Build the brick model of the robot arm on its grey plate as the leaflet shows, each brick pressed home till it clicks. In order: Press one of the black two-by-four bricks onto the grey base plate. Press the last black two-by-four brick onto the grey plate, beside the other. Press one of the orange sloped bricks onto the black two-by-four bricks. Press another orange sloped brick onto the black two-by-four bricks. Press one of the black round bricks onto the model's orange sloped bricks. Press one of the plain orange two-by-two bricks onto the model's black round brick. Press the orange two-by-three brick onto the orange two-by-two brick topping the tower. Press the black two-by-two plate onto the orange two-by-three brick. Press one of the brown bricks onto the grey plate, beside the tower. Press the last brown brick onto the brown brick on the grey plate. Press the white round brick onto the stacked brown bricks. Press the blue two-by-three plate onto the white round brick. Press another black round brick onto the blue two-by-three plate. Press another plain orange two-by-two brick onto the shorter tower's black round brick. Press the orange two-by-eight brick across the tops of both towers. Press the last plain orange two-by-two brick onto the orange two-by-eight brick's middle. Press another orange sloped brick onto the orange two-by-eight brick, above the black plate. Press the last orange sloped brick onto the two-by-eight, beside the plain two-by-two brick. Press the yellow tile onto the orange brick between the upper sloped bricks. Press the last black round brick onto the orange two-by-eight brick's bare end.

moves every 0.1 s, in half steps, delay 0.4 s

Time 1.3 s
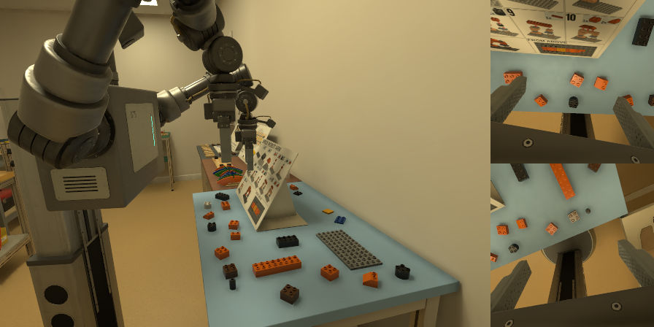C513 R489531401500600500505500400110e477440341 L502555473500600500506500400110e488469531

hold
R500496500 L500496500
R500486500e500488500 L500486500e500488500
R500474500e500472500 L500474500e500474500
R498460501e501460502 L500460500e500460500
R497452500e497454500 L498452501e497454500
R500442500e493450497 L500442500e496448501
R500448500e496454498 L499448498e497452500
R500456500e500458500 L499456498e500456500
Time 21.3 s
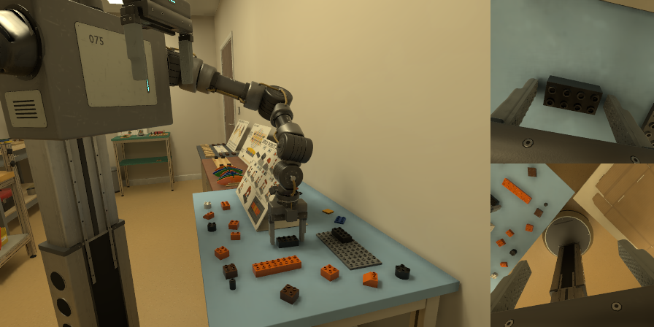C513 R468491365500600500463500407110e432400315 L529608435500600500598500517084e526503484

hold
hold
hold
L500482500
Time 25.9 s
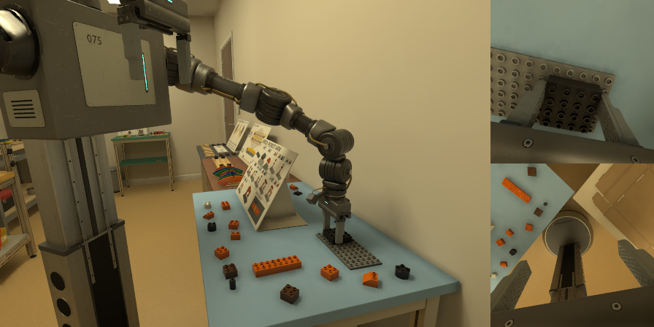C513 R467491365500600500463500407110e433400315 L565606437500600500478500598063e524505468

L498500501498500501500
hold
hold
hold
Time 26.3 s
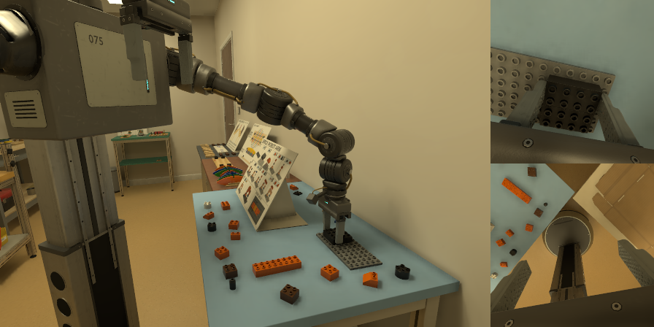C513 R468491365500600500463500407110e432400315 L565606437500600500478500598063e524505469

hold
L500500500500500500513
hold
hold
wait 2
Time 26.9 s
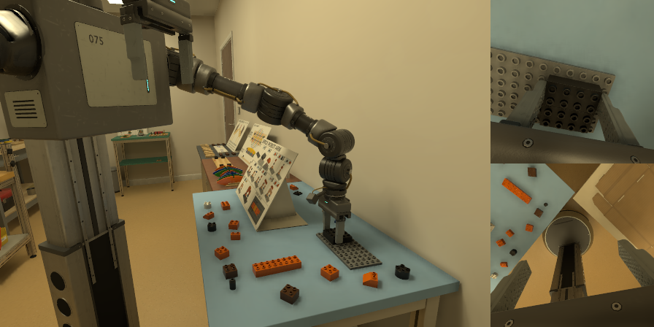C513 R468491364500600500463500407110e432400315 L565606438500600500478500598063e524505470

hold
L500492500
L500480500
L494464499500498500500
L484454494500496500500
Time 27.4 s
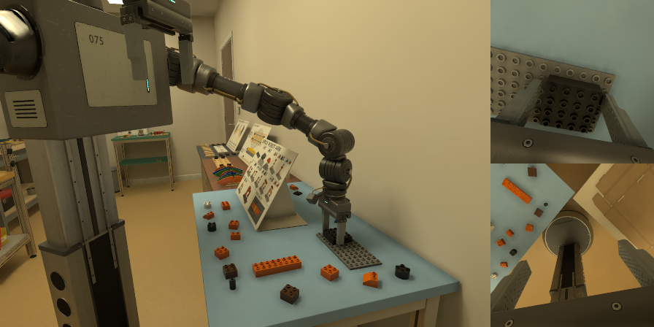C513 R468491365500600500463500407110e432400315 L565606438500600500478500598076e524505470

L457456488501484502476
L425468477501470502500
L400480470500456500500
L388486467500448500500
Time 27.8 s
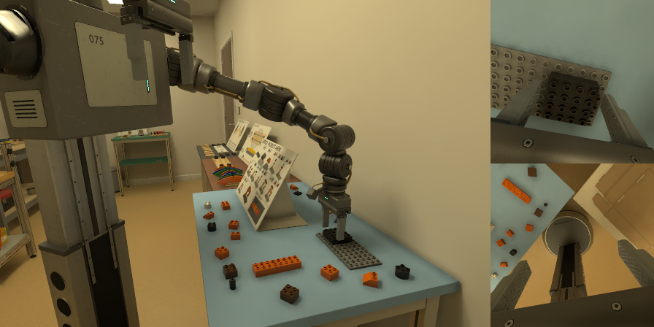C513 R468491364500600500463500407110e432400315 L564601437500600500477500597076e525502473

L385494473498442501500e498506521
L385500483498438501500e503492508
L382502500500434503500e503492510
L384502516501434502500e502496516
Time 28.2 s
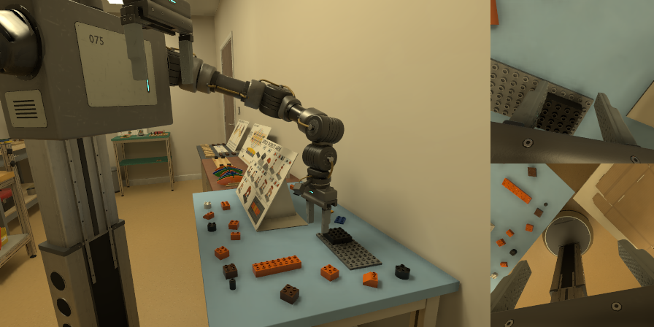C513 R468491365500600500463500407110e432400315 L549595433501600500455500590053e526501482

L387500534501434502500e502494520
L392498545500436503500e500496524
L392494552500438503500e501494522
L393494556501440502500e499500516
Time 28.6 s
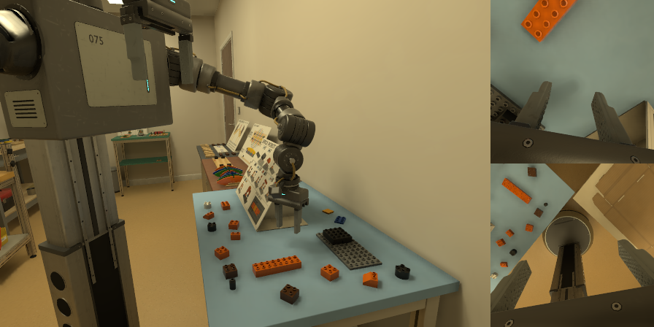C513 R468491364500600500463500407110e432400315 L529594430501600500426501567052e526501485

L405492553501450502500e501496504
L424494544501462502500e502492496
L444496532501474502500e503494493
L463496521501484502500
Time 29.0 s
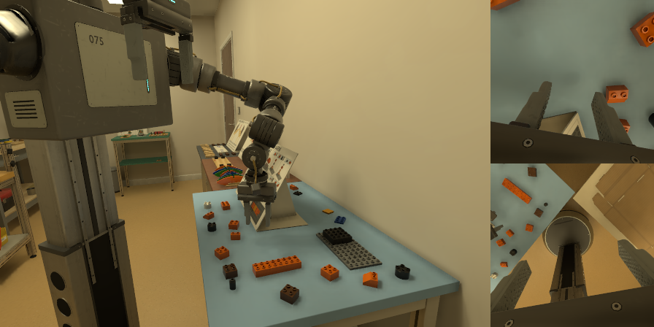C513 R468491365500600500463500407110e432400315 L504593439501600499403501523052e526500490

L478498513501492502500
L487500509
L493500505500498500500
hold
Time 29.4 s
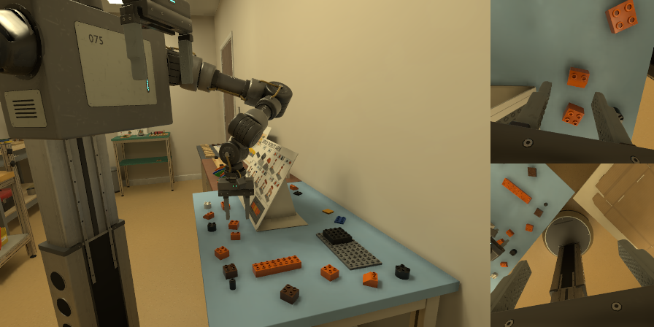C513 R468491365500600500463500407110e433400315 L490592447501600500400501498052e526499490

hold
hold
L502524496
L504548495500502500500
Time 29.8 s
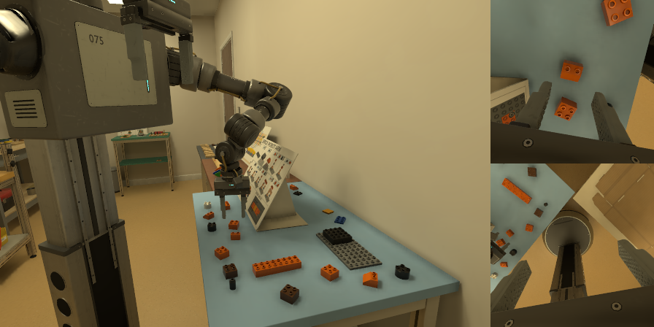C513 R468491365500600500463500407110e433400315 L488592449500600500400500496052e526500490

L503562493
L504558495500502500500
L502546496500502500500
L502532499
L499518498
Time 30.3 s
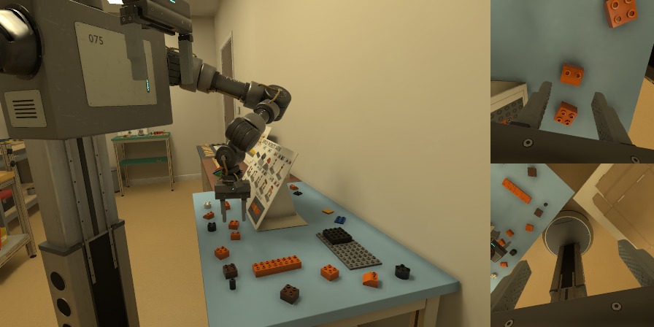C513 R468491364500600500463500407110e433400315 L488596448500600500400500496052e525504490

L500510500
hold
hold
hold
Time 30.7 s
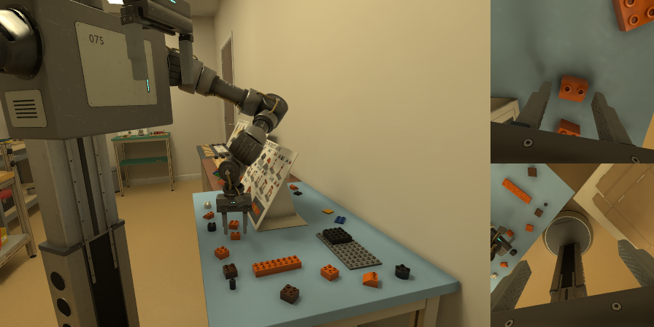C513 R468491365500600500463500407110e433400315 L488606447500600500400500497052e522510491

L500500500500500500468
hold
hold
hold
hold
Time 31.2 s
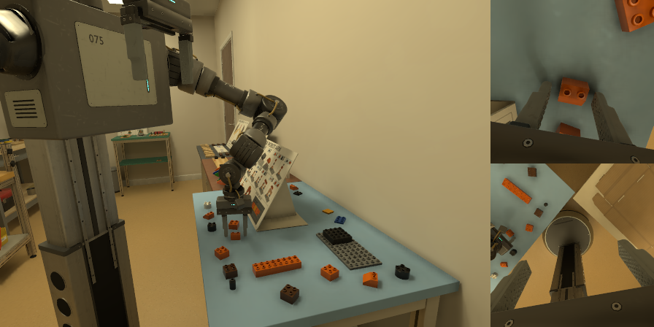C513 R468491365500600500463500407110e433400315 L489607447500600500400500497052e522511492

hold
hold
hold
L498484501
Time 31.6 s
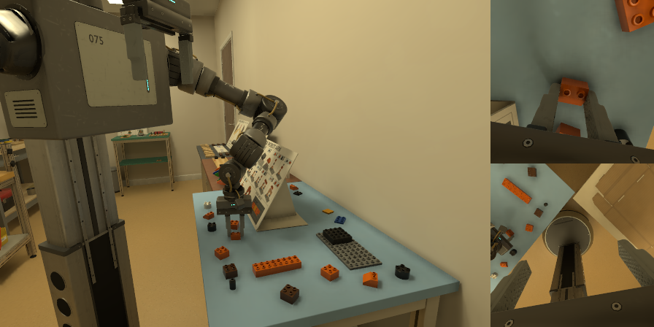C513 R468491365500600500463500407110e433400315 L489608447500600500400500497031e522511492

L500468500e513476494
L502446499e520460491
L504430499e524448488
L520410501500498500500
L540400501500496500500
L567406501501496502500e525396521
L587422502501494502500e520390528
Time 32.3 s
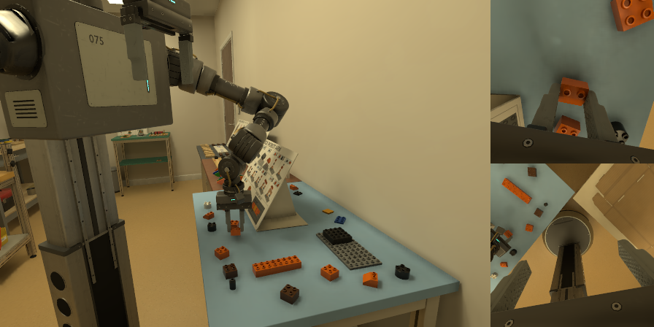C513 R468491365500600500463500407110e432400315 L489602447500600500400500497031e524507491

L604442498500492500500
L611452495500492500500
L613460491500492500500
L614462485500492500500
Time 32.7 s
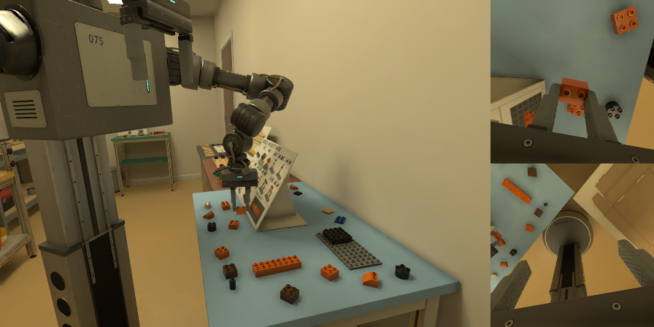C513 R468491364500600500463500407110e432400315 L496583447500600500400500495031e529490493

L615466482502492499500
L617472481500492497500e505470479
L619478484500492497500
L620488489499492498500
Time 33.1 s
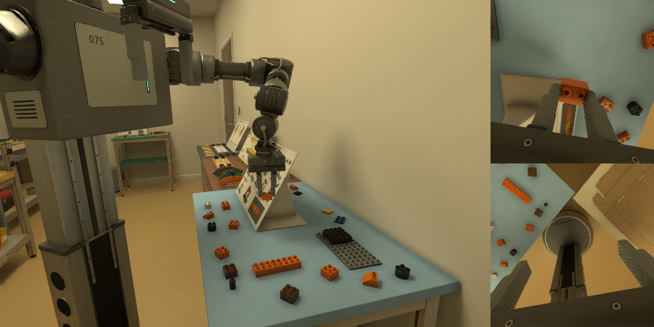C513 R468491365500600500463500407110e432400315 L518573447499600500400499490031e530476499

L615510492499492498500
L610534496499494498500
L589566498500494497500
L566590500502494499500
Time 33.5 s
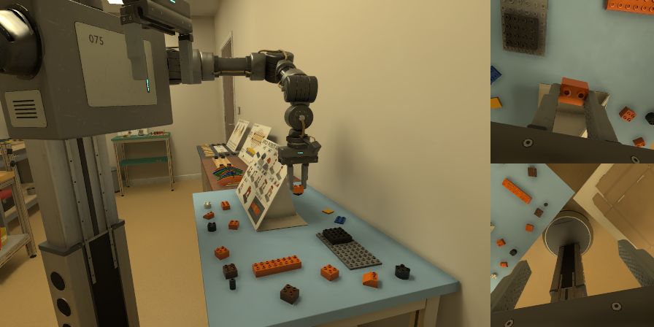C513 R468491364500600500463500407110e432400315 L541567443500600500401500484031e531471496

L539594499
L519580499
L504558499
L498538501
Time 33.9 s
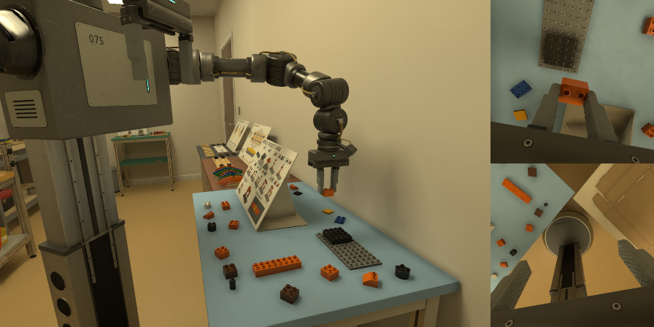C513 R468491365500600500463500407110e432400315 L563572442499600500402499480031e531475487

hold
hold
hold
hold
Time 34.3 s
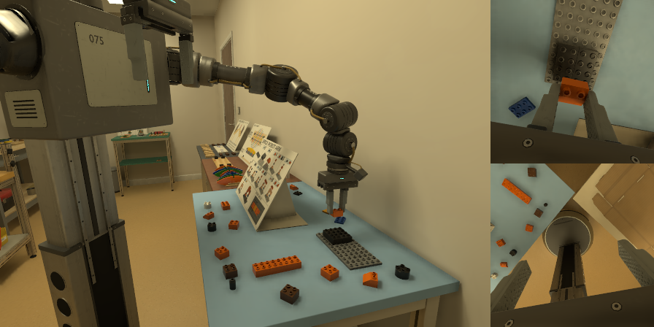C513 R468491364500600500463500407110e432400315 L568588442499600500402499478031e530487478

L500500500
hold
hold
hold
L498516501
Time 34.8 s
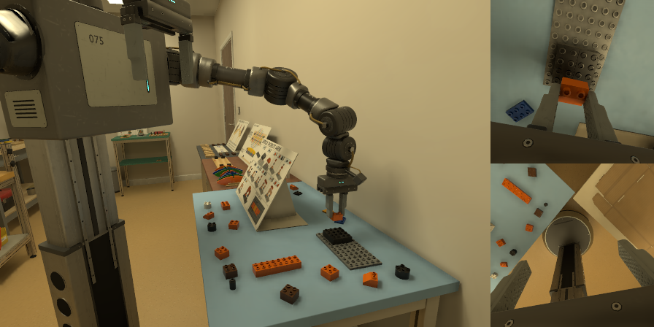C513 R468491364500600500463500407110e432400315 L568590442500600500402500478031e530489477

L497530500
L497538500
L502536499
L501530502
L500520500
L500510500
